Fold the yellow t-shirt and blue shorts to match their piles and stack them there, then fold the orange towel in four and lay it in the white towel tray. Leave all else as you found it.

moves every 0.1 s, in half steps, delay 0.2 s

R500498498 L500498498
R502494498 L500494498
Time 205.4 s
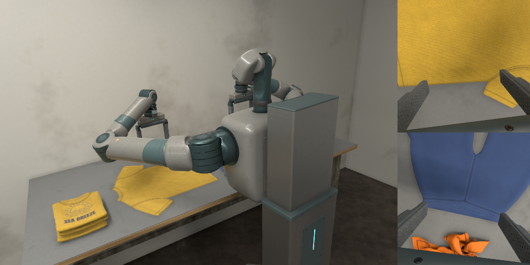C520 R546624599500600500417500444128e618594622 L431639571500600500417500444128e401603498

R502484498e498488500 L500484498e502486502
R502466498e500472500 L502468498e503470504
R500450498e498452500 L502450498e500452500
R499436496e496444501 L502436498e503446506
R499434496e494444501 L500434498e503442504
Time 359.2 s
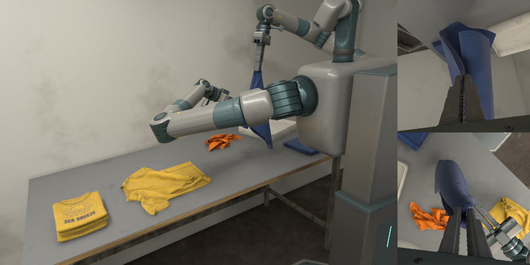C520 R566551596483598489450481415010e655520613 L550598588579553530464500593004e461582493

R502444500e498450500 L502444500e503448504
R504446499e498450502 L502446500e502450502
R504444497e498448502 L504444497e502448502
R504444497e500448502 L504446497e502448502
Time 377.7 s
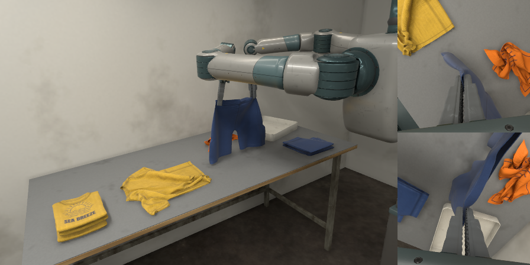C520 R565594618506598518419495558005e644524584 L516595590482598504492494599004e507533504

R520538467503500504500e526512515 L518536467503500504500
R527538460502500502500 L523538462
R530538453502500502500 L528538454502500502500
R533540449502500502500 L531538449502500502500
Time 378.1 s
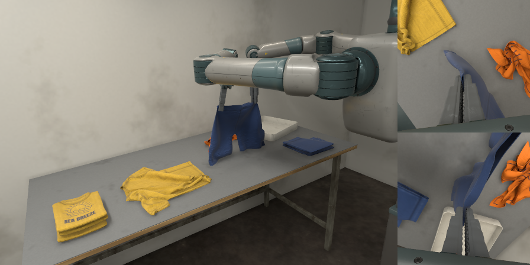C520 R567601613505598520419492558005e648526586 L518601586481598506492492599004e504536501

R535542447502500502500 L533540445504500501500
R535544447502500502500 L535542445504500501500e480524470
R533544449503502504500 L533544447504498501500e482526472
R531546449503504506500 L531546449506496499500e482528470
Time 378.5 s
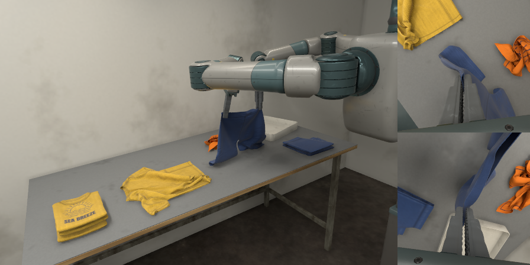C520 R572608605504598522419490558005e654528589 L523608578480598508492490599004e500540495

R531548449503506508500 L529548450508494499500e481532468
R529548450503506510500 L529548450510492497500e481530466
R529548450503508510500 L531550449510492497500e483532468
R531548449503508510500 L531548447510492497500e485536468
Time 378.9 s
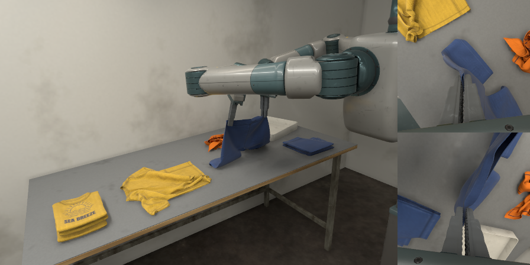C520 R577617597500597524421486560005e659532592 L528617569480597512489485598004e497545489

R531550447503508510500 L531550447510492499500
R531550447504508512500 L531552447510492499500
R531550447504508512500 L531552447510492497500
R531552447504508512500 L529552448510492497500
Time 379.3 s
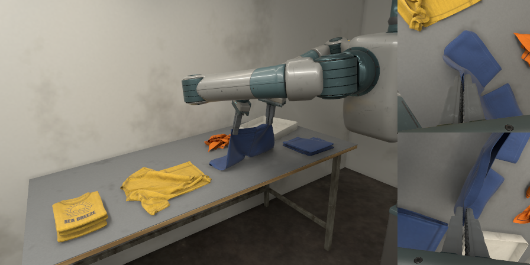C520 R582625588496596526425480564005e663536593 L533625561480596517484479597004e494551483

R531552447503508510500 L529550448512492496500
R531552447503508510500 L529550448512492496500
R531550449504508512500 L529550448512492496500
R532552451502510514500 L529550448512492496500
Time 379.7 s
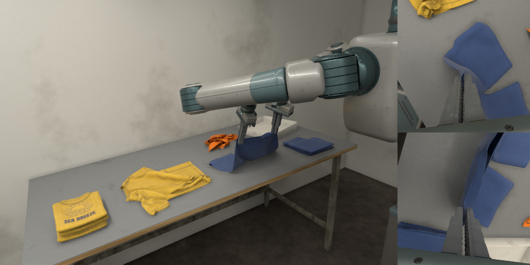C520 R586634580491596528430474566005e666543594 L538634552481596523479474594004e492558477

R530550451502510514500 L529550450512490496500
R528550452502510514500 L528548452514490496500
R526548454502510514500 L528546454513490494500
R526548454502510514500 L526546454511490494500
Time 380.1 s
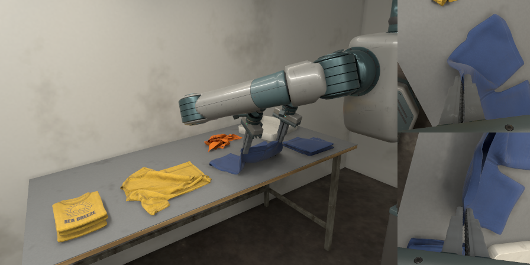C520 R591643572485594530436468570005e669552594 L542643544482594528473468591004e491566470

R526546456502508512500 L526544456511492494500
R526546456502508512500e513554492 L526544456512492496500
R525542458504508512500e513552490 L525542458512492496500e504538469
R525540458504508512500e511554488 L525540458512492496500
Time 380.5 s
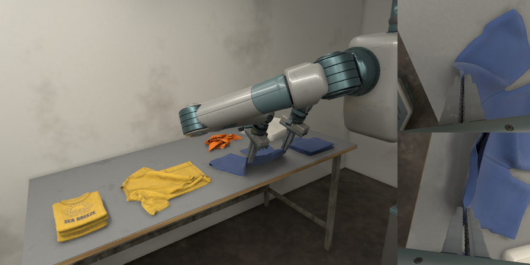C520 R595651564480593532442463572005e672562593 L546651537483593534467462587004e492573463

R525536460502508512500e513550488 L523536461509492495500
R523534462501508510500 L523534461509492495500
R523530462501508510500 L521530463508492497500
R521528465503508508500 L521528465508494499500
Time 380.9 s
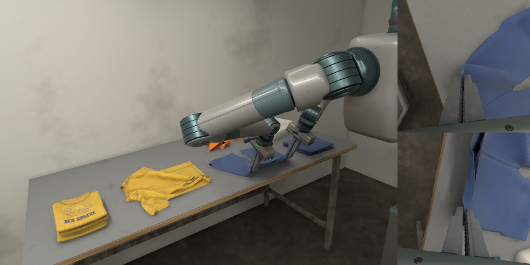C520 R599658558475591534448458574005e673570591 L550658530484591539462458583004e492579458

R522526467503506508500 L522526467506494499500
R520524467503506506500 L522524467506496499500
R518522469503504506500 L520522471506496499500
R517518473501504506500 L518520471506496499500
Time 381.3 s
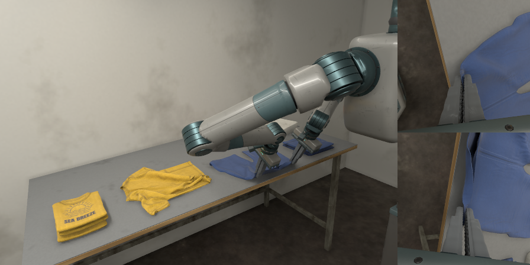C520 R602663552473589536453455576005e674578588 L553663525483589542459455579004e494585454

R517516475501504504500 L515516474
R513514478501504504500 L513512478504496499500
R510510484 L510508484
hold
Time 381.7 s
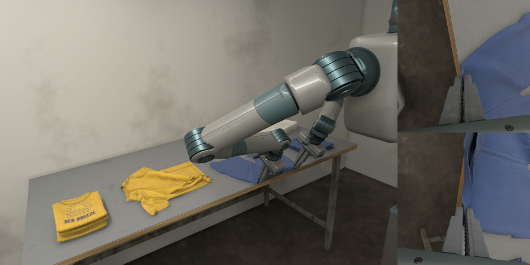C520 R604666548471588537456453577005e675583586 L556666521483588544457453577004e495589450

hold
hold
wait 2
L502498498
L499500496
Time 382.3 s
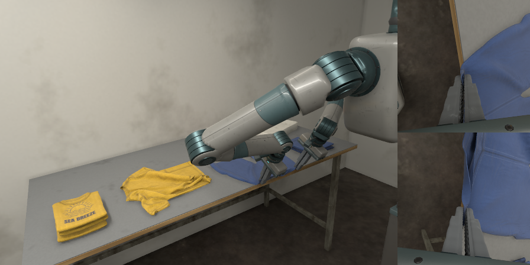C520 R605667547471588537456453577005e675585585 L556666520483588544457453577004e496590450

hold
hold
L502498498
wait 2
R505498495500500500515 L503496495500500500511
R507496493500500500521 L505496493500500500522
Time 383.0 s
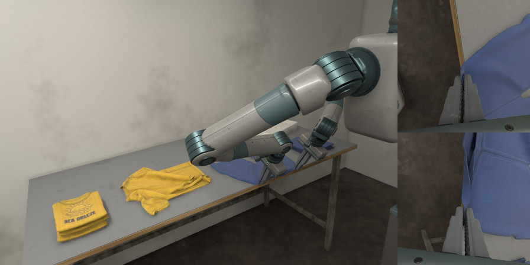C520 R605667547471588537456453577005e675584585 L556667519483588544457453577004e496590449

R510496486 L508494487
R511496480500500500504 L512494482500500500504
R515494474496500499500 L515494476498500498500
R516490472494500497504 L516490472493500495504
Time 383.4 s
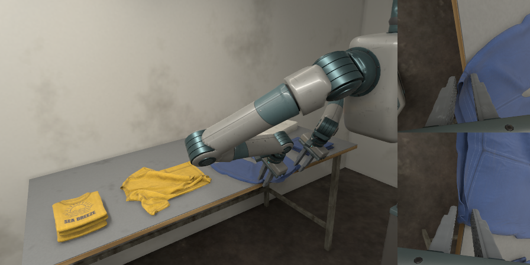C520 R606666545471588537456453577030e675585585 L557666518483588544457453577030e496590449

R518480469487500494500 L518480469487500492500
R518468471483500490506e498472512 L516468472483500490506e488470518
R512448484478502487500e497446523 L510448484476500489500
R506434497475502483500 L504434497472498490500
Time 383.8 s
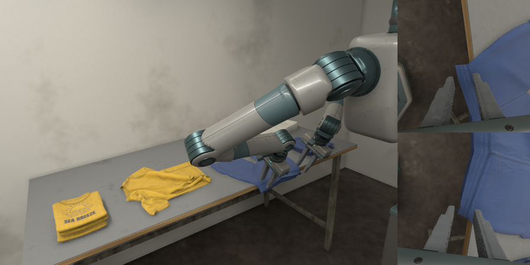C520 R608664540474591532455459579040e675584585 L560664513486591539455459579040e495588449

R501446504482502486500 L501444504479498493500
R500468502 L502466502487500496500
hold
hold
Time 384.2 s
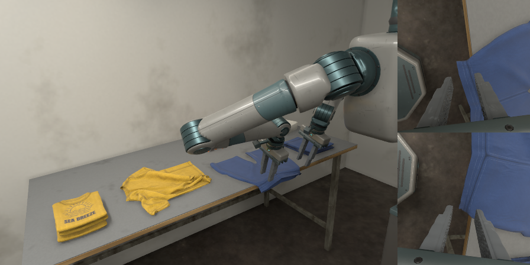C520 R609655540481596522453472584040e675575589 L560655513491596528453471583040e492581454

hold
L502498500
hold
hold
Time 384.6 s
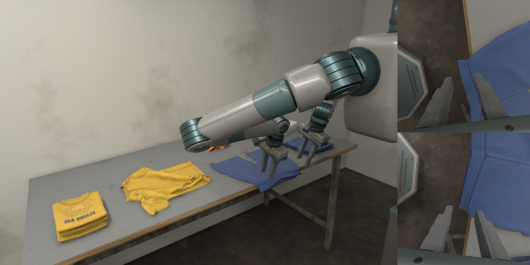C520 R609655540482596522453472584040e675575589 L560655513491596527453472584040e492580455

R500500500 L502498502
hold
hold
hold
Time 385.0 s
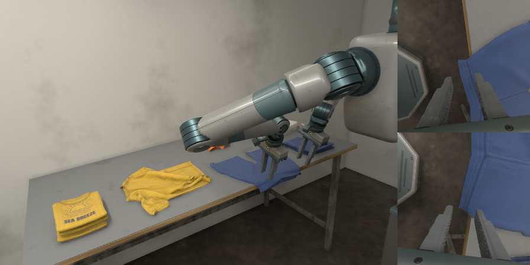C520 R608655540482596522453472584040e674575589 L560655513491596527453472584040e492580455

hold
R496494501500494498500 L495492507500492498500
R488488502499486496500 L486488516497484496500
R480484505499480496500 L476482528497478496500
R476482505499478496500 L470480532497474494500
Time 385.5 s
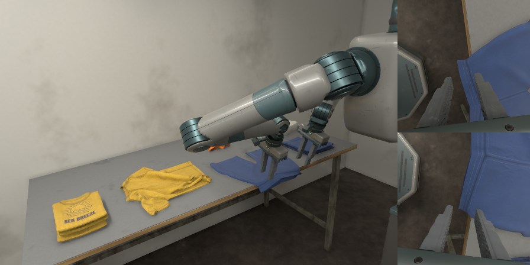C520 R608655540482596521451472583040e674574589 L559654514491596527451472583040e492580455

R475482506499476494500 L465480537497470494500
R472480504499474494500 L461478540497468494500
R468480502499470494500 L458478544497464492500
R466480501499468494500 L454478547497462492500
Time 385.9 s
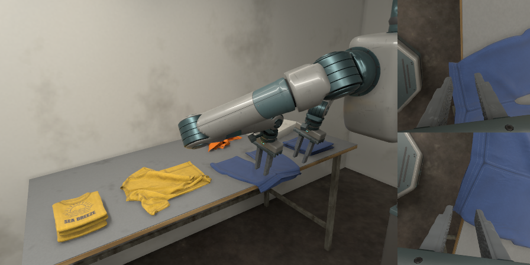C520 R604652541482597519440474576040e670568591 L554651519490597523438476574040e491577456

R462480501499466492500 L453480551497460492500
R460482500499466492500 L451482553497458492504
R458484500499464492500e459456498 L449484555495456491500
R455486498499462492504 L447486556495454491497
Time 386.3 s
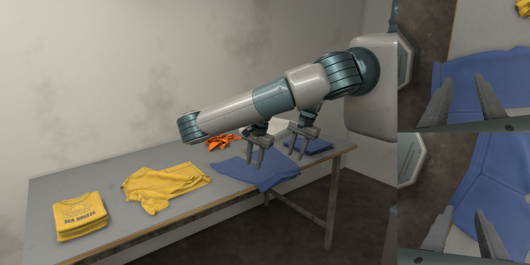C520 R597649542483597515426478563040e665562591 L546648527490598519422481559040e490574458

R453488496499460492500 L445488558497452490500
R451490493499460490500 L443490558497452490500e504488528
R448490489499458490497 L444494560497452490500
R448492487499458490500 L442496563497452490500
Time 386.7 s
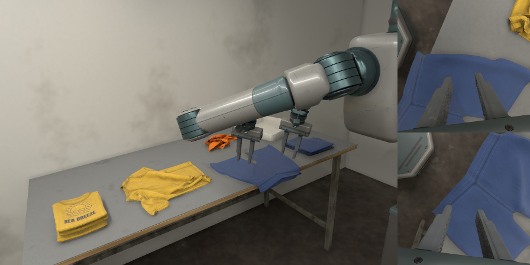C520 R589647542485598511413482545044e657555590 L536647537492599513408487536041e491572461

R447496483499458490500 L444502560497452490500
R445498481499458492500 L446504560497452490500
R445500479499458492500 L447508558497454492500
R444502477499458492500 L447510554495454493500
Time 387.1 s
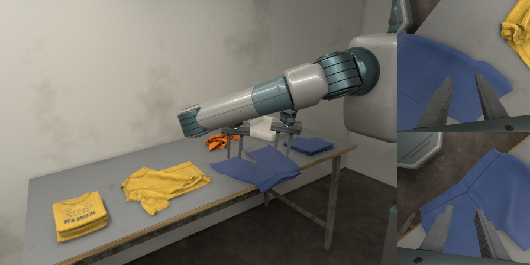C520 R580646539490599507403488523041e647552586 L526647547495599509401494509041e492572466

R444506475499460492500 L449512553497456492500
R444510473499460492504 L451514551497458492500
R446512471499462492500 L454516547497462492500
R448512471499462492497 L457516542497464494500
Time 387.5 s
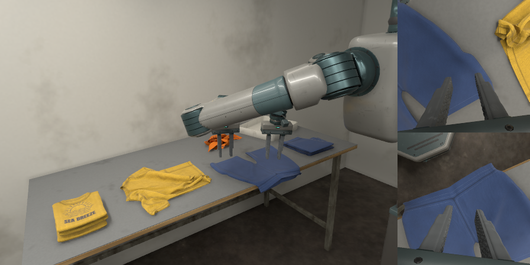C520 R570647536493600504400494499041e637551580 L517649556498600505401499483041e495573472

R450512471499464492500 L461516540497466494500
R450514471499466492500 L465516537499470496500
R453514470499468494500 L468516533499474496500
R456516472499470494500 L474514528499476496500
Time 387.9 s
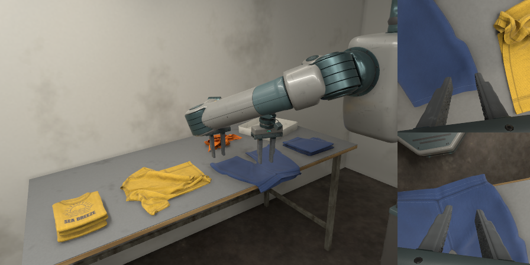C520 R561650531498600503403499477042e627553573 L509652564502600502407503462041e498575479

R460514471499474496500 L482510519
R462514473499476496500 L493504509500492500500
R466512474499478496500
R471512478499480496500
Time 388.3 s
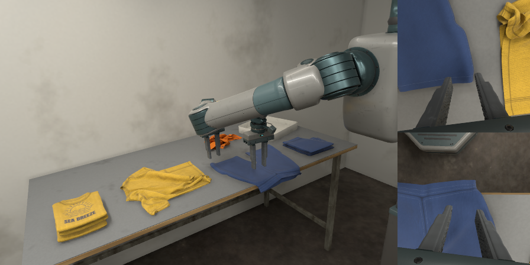C520 R553652526502600502408502461042e620556565 L505655568504600502413505451041e500576482

R482508486502486498500
L502496500
R499500496
hold
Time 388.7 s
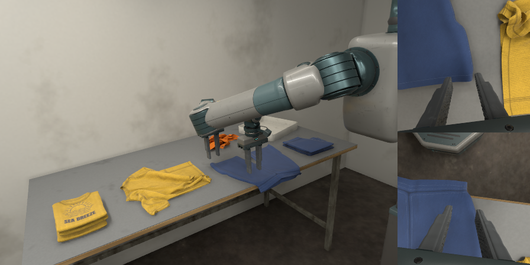C520 R548655523504600502413505451042e615557560 L505655568504600502413505451041e500576482

hold
hold
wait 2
L502496498
hold
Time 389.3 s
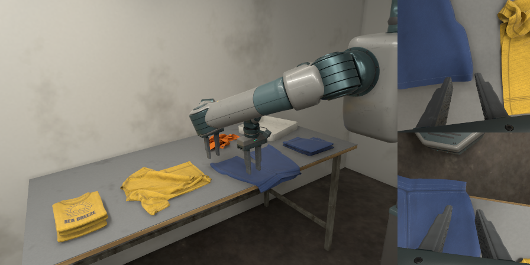C520 R548655523504600503413505451042e615557560 L504655568504600502413504451041e500576482

hold
R500516500 L499516496
R498536498 L497536496
R495550497 L497550494e511516509
R495552497 L497550496e513518508
R498546498 L497544496
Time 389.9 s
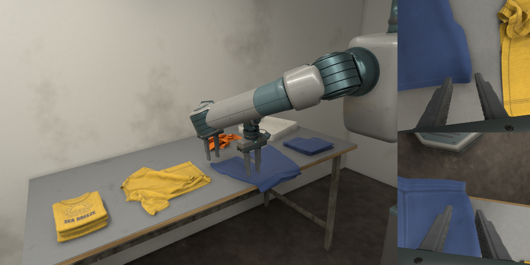C520 R547660523504600502413505451042e615561558 L504660568504600502413505451041e501578482

R497538496 L499538496
R499530496 L499528496
R498522498 L501522496
R500514498 L502514498
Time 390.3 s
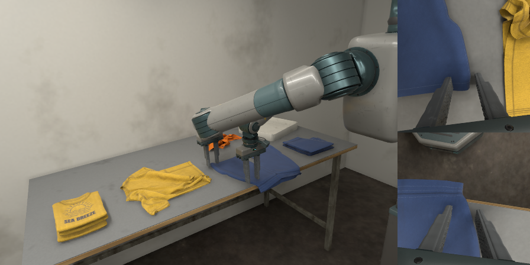C520 R547667523504600502413505451042e614566556 L503667568504600502413505451041e503580483

R500508498 L502510498
hold
L502500500
hold
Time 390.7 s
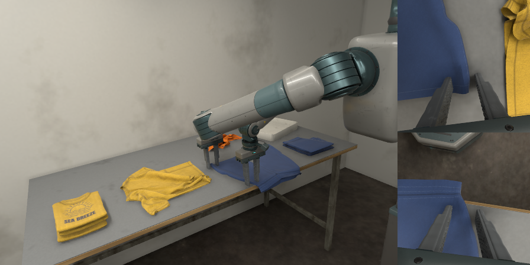C520 R546669522504600503413505451042e614567555 L503669567504600502413504451041e503582483

hold
hold
R504500501498500500495 L504498499500500500496
R506500501498500500489 L506498501500500500491
R508500503 L508500501
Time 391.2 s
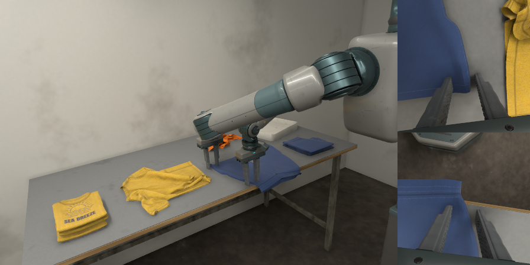C520 R546669522504600503413505451040e614567555 L503669567504600502413505451041e503582483

R508500503500500502494 L508500503500500500494
R508500503
R508500503500500500495 L508500501500500500494
R510500503500500500500 L508500503
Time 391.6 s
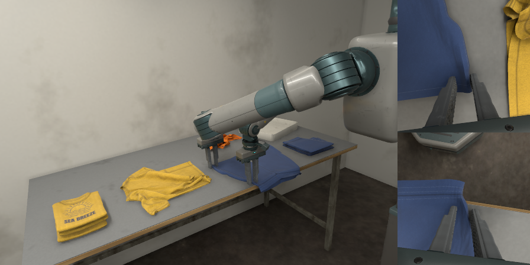C520 R547669523504600502413504451025e615567556 L504669568504600502413505451026e504582483

R510502503500500500494 L508500503500500500495
R510500503 L510500503
R508502503500500500495 L508500503500500502495
R508500503 L510500503
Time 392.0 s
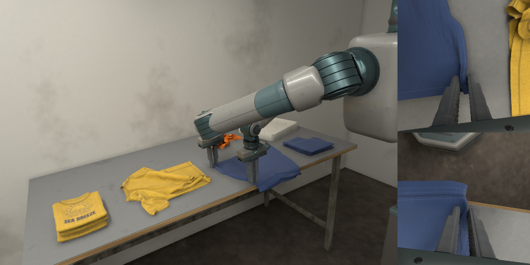C520 R548669523504600502413504451015e615567557 L505669568504600502413505451015e504582484

R508502503500500500497 L510500503500500500496
R511502505 L510500503
R511502505 L510500503500500500495
R511502505 L511500505500500500495
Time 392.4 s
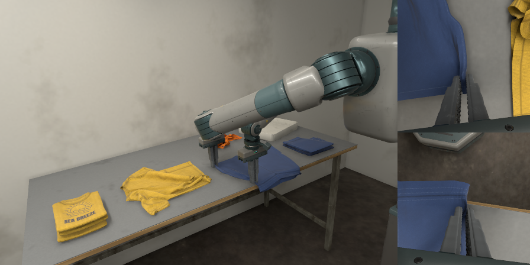C520 R549669524504600502413504451008e616566557 L505669569504600502413504451010e504582484

R511502505 L511500505500500500495
L510500503500500500495
R508502503
hold
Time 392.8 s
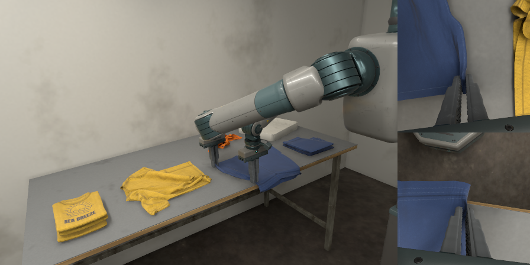C520 R549669524503600502413504451007e616566558 L506669569504600502413504451009e505582485

hold
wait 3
R508486501498500502500 L506476501500500502500
R508470503 L508452503501500504500
R511458505497500505500 L513432506503500506500
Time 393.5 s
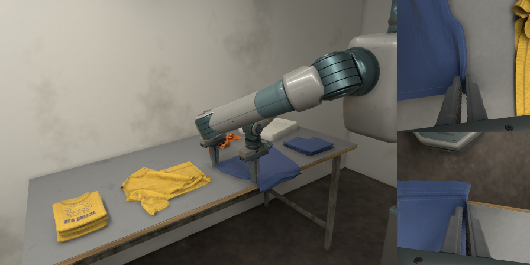C520 R550669525503600502413504451007e617566559 L507669569503600502413504451008e504582485

R510456503497500505495 L515430506
R510466503 L512448502501500504500
hold
hold
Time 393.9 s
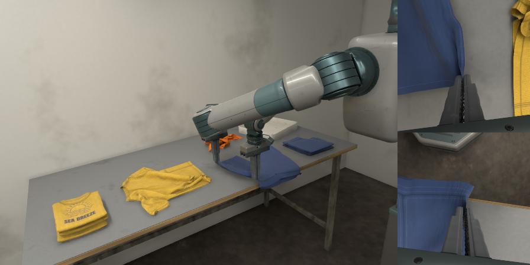C520 R551663526501600501413501451003e620562563 L509659570501600503413502451003e502578484

hold
hold
hold
hold
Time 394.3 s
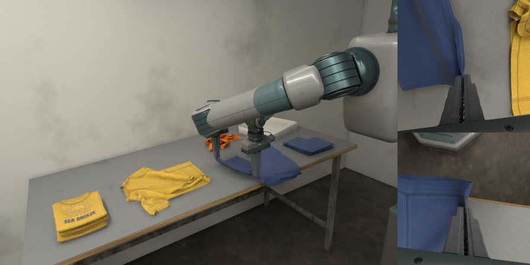C520 R551661526501600500413501451003e620561564 L509657571500600503413502451003e502577484

hold
hold
hold
R504498497
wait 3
R508484503498500502500 L511476505502500502500e499488508
R515470506499500504500 L519454509503500504500e498478512
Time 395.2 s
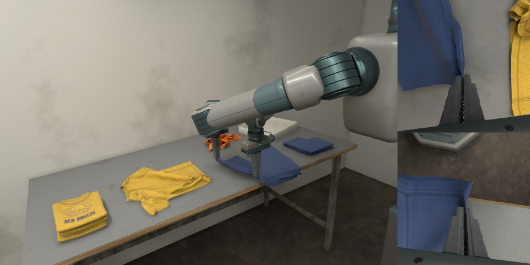C520 R551661525501600500413501451003e620561564 L509657571500600503413502451003e502577484

R521460509497500506500 L530438516503500506500e499472520
R526460511497500506500 L537434519501500506500
R530460514495500507500 L543438522501500506500
R530462514 L546440524503500506500
